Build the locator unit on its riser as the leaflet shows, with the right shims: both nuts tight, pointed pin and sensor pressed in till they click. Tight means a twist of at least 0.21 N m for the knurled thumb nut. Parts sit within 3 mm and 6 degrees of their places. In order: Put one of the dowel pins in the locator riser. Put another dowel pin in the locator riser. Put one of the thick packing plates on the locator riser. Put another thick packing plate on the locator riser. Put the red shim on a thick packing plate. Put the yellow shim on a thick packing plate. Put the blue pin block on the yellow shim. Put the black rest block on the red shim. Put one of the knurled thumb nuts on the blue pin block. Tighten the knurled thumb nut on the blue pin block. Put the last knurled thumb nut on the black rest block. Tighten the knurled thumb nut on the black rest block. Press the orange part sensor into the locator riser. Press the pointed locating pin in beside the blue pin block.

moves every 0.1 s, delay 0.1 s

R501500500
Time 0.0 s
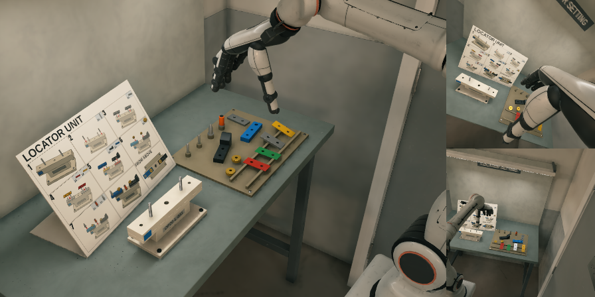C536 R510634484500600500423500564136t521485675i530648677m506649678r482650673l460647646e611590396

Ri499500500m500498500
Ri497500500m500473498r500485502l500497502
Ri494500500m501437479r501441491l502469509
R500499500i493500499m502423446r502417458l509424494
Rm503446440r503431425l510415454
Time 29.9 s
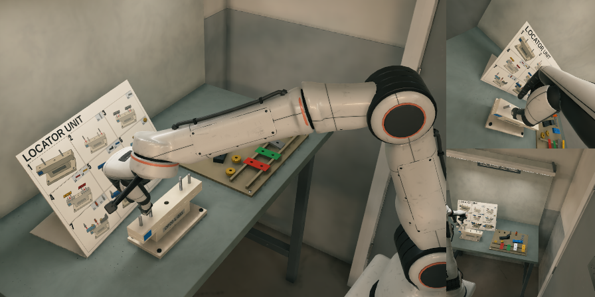C536 R448686451512596524428492569016t521540677i522593678m509562605r486557594l470555585e567596409

Rt500456499i499545498
Rt500459496i501534497
Rt500475495i501523495
hold
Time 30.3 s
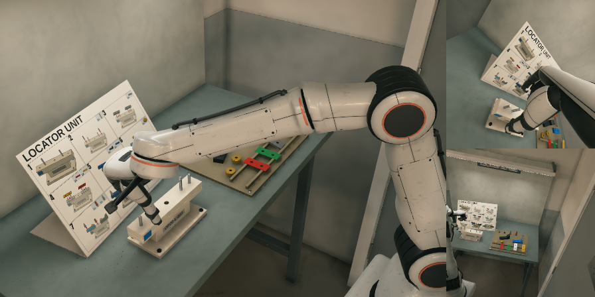C536 R448686451512596524428492569084t521496678i521639679m509562605r486557594l470555585e567596409

Rt500497499
hold
hold
hold
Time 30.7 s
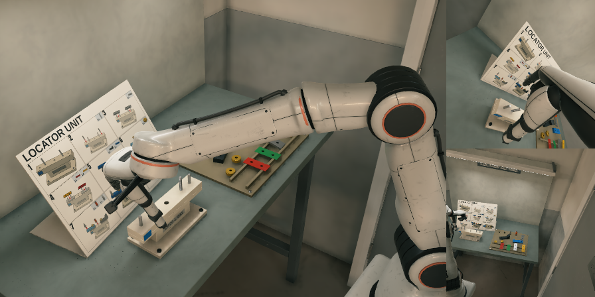C536 R448686451512596524428492569100t521484675i521648676m509562605r486557594l470555585e567596409

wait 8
R511499512500502500500t500510502i500489502
R521499526499504501500t500515502i500483502
R528499535497508503500t500516501i500483501
R531499539496512503500t500511500i500487500
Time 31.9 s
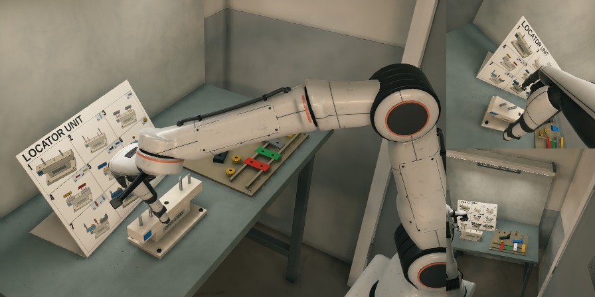C536 R454686458512597522431492572081t521496677i521634678m509562605r486557594l470555585e571594411

R532500542496514504500t500510499i500488500
R532500543497514504500t500511500i500487500
R534500544497515504500t500512500i500487497
R535500544497514504500t500512500i500488490
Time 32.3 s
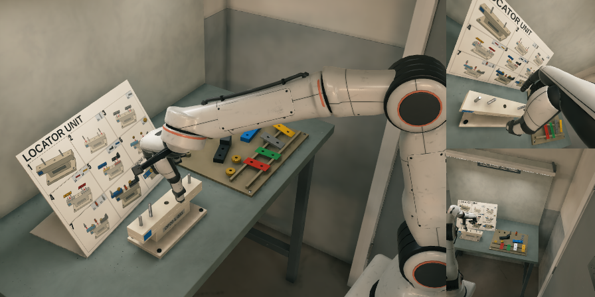C536 R465687473510598515445493583061t521508676i522620678m509562605r486557594l470555585e576593413

R534501543498514504500t500510496i501488481
R532502542498514504500t500509492i502489483
R533502542498514504500t501509484i501497491
R535503542499514504500t501507486i501497497
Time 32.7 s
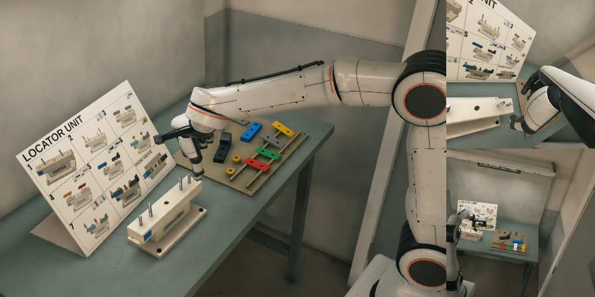C536 R479687491505600508465494593038t522523673i523602659m509562605r486557594l470555585e580592416

R535503542499514504500t500504489
R534503542499515504500t500504493
R533503542500515505500t501504496
R533504542500514505500t501501500
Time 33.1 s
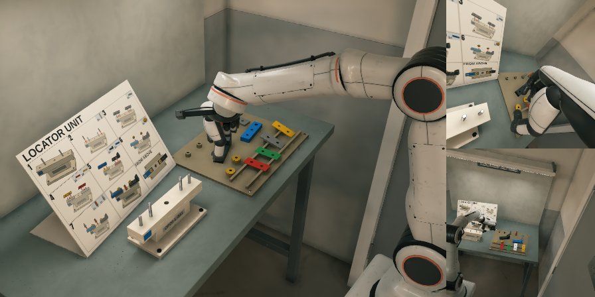C536 R495689512498600503489496599027t523532656i524599657m509562605r486557594l470555585e583592420

R534506540500514505500t500501502i500497499m500500499r500500499l500500499
R534508539501514505500t500500499i499500500m499500500r500500501l500501500
R534509540501515505500t500501499i500498499r499500500l500500499
R533511541501515504500t501504498i501496499m500500497r500500497l500500497
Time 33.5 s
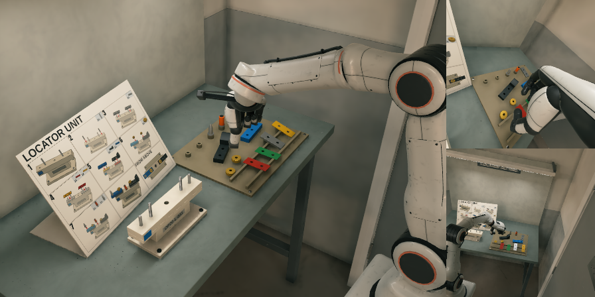C536 R507692527492600503507498600025t523533657i524597656m509562605r486557593l470556584e583592424

R532511540502514504500t501501499i500501500m500500501r499500500l500499500
R533511539502514505500r500500501
R533514538502515505500t500499500l501500502
R532518536503515505500
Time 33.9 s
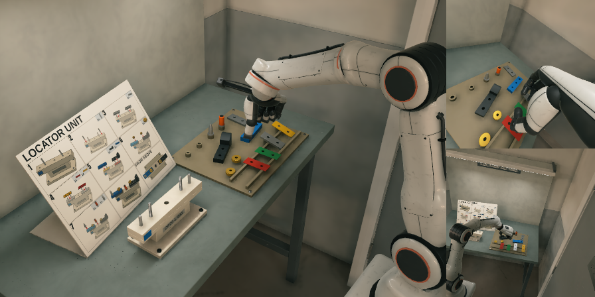C536 R523698547484598506531499595024t524535654i524598656m508562605r486557593l469555584e582595434

R529524533503514504500
R526528529503513504500
R518529521503511503500
R511526512503508502500
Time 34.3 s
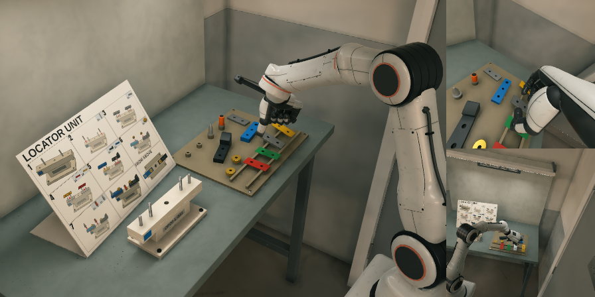C536 R534709562479597512550500587024t524535655i524599656m508562606r486557594l470555584e580600444

R504515504502504501500
hold
R500499499
hold
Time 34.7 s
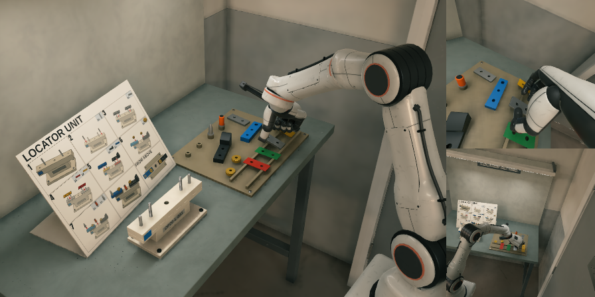C536 R536714564478596515554500584024t524535655i524599656m508562606r486557594l470555584e579601446

hold
hold
R499499499
R499499498
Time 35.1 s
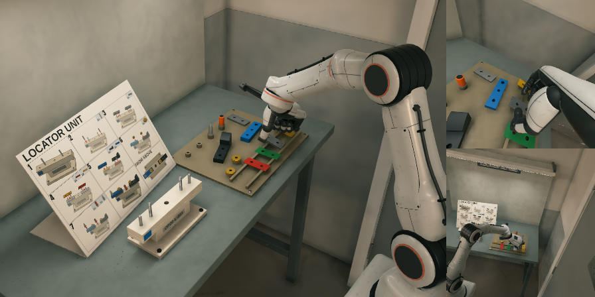C536 R536714564478596515554499584024t524535655i524599656m508562606r486557594l470555584e579601446

hold
hold
hold
R500503500501499500500
R500508501501498500500
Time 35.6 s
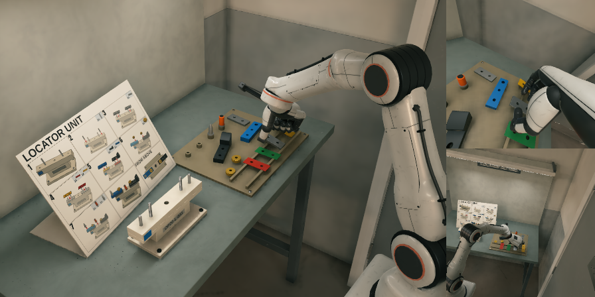C536 R535715564478596515554499584024t524535655i524599656m508562606r486557594l470555584e578601446

R500512500
R500511500
R500508500
R500505499
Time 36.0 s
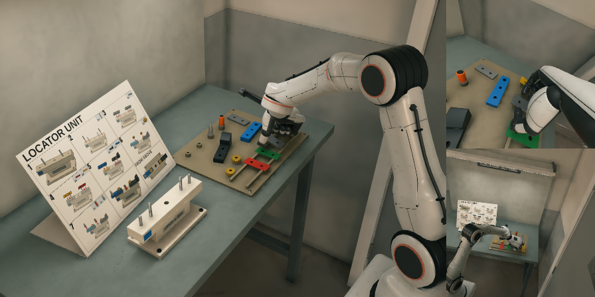C536 R535719564478596515553499585024t524535655i524599656m508562606r486557594l470555584e578603448

hold
hold
hold
Rt500507500i500495500
hold
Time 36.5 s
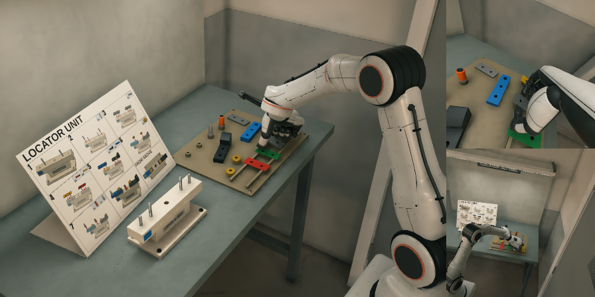C536 R535721564478596515553499585023t524536655i524598656m508562606r486557594l470555584e577603448

hold
Ri501495500
hold
Ri501495500
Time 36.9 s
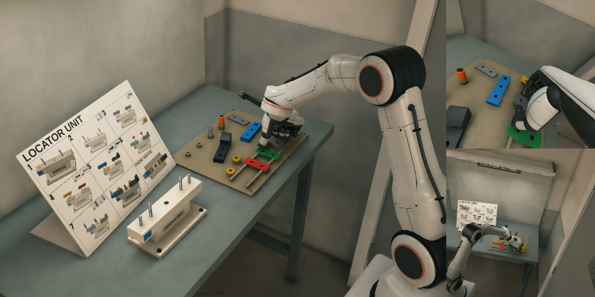C536 R535721564478596515553499585015t524541655i524593657m508562606r486557594l470555584e577603448

Rt500500499i500497499m500500499
Rt501508496i501491496m500500496r500500497l500501497
Rt502515494i502486493m500499495r500500496l501500496
Rt503517493i503485492m500500495r500500496l501501496
